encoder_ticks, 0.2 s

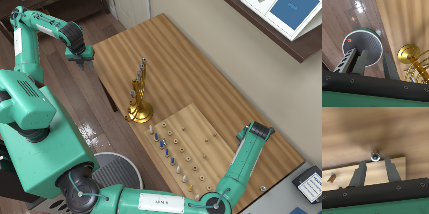R joints 90 45 -102 66 -85 79 -156, 719 -411 70, 0 0 -100, -7 -100 0, 40. L joints 105 72 -74 142 117 -104 130, 326 289 282, 0 0 -100, 83 -56 0, 34. Torso joints 630. Base. Camera 226 -487 1146, 26 40 -88, 81 -59 -3
3074,2560,892,2799,1076,2952,278,40,3244,2872,1201,3661,3378,862,3524,34,630,0,0,2048

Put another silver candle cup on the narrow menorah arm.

3074,2559,892,2798,1076,2952,278,40,3244,2872,1201,3661,3378,862,3524,34,630,0,0,2048
